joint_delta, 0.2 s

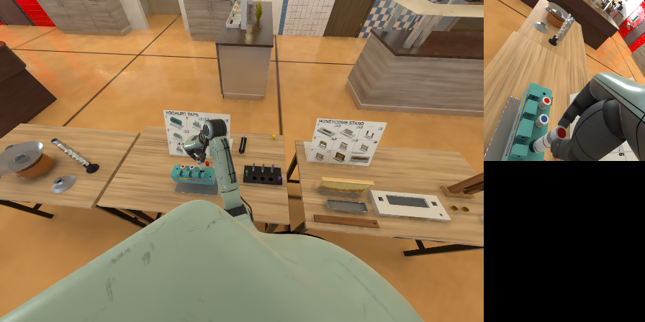R joints -69 26 104 28 -102 -37, 181 563 252, 1 -1 -100, -49 87 -1, 9, tips 19 35 148, 21 72 150, 8 54 75, -14 51 68. Torso joints 733. Base. Head 53 55. Camera 73 59 902, 34 46 -82, 80 -60 0

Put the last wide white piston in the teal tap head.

R498494493502514496491t502514496i502486496m500500500r500500500 B500500500 E499500
